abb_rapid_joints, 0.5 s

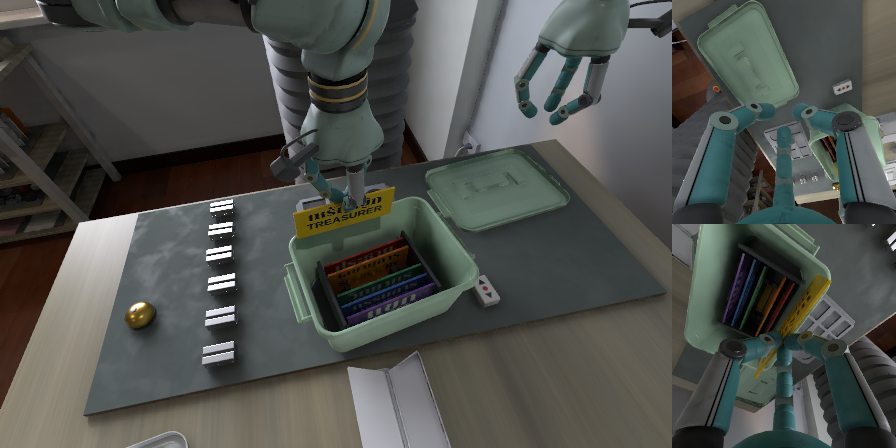R joints 98 24 -97 87 -115 105 23, 543 -105 221, -1 0 -100, -99 -11 1, 2, tips 0 -11 146, 7 5 144, -7 5 146. L joints 86 42 -72 103 -139 134 18, 495 222 261, 0 0 -100, 99 12 0, 23, tips 0 20 146, 17 -10 146, -17 -10 146. Torso joints 359. Base. Camera 863 -173 554, -64 10 -76, 24 97 -7
T_ROB_R: MoveAbsJ [97.5,23.7,-97.3,86.7,-115.5,104.5,23.0], vmax, fine, tool0;
T_ROB_R: g_MoveTo 2.5;
T_ROB_R: Set_thumb [0.0,-10.5,146.4];
T_ROB_R: Set_index [6.8,5.2,143.6];
T_ROB_R: Set_middle [-7.2,4.8,145.5];
T_ROB_L: MoveAbsJ [86.4,41.9,-72.1,102.9,-139.1,133.7,17.8], vmax, fine, tool0;
T_ROB_L: g_MoveTo 23.5;
T_ROB_L: Set_thumb [0.0,19.6,146.4];
T_ROB_L: Set_index [17.3,-9.5,146.3];
T_ROB_L: Set_middle [-17.2,-9.8,146.4];
Set_torso [359.4];
Set_base [0.0,0.0,0.0];

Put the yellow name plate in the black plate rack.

T_ROB_R: MoveAbsJ [91.2,16.3,-98.6,74.2,-117.1,98.8,19.9], vmax, fine, tool0;
T_ROB_R: g_MoveTo 1.2;
T_ROB_R: Set_thumb [0.0,-7.7,145.5];
T_ROB_R: Set_index [8.9,4.1,144.8];
T_ROB_R: Set_middle [-8.4,2.9,145.7];
T_ROB_L: MoveAbsJ [86.4,42.0,-72.0,103.0,-139.1,133.7,17.8], vmax, fine, tool0;
T_ROB_L: Set_thumb [0.0,19.5,145.6];
T_ROB_L: Set_index [17.2,-9.6,146.3];
T_ROB_L: Set_middle [-17.2,-10.0,146.4];
Set_base [-0.1,0.0,0.0];
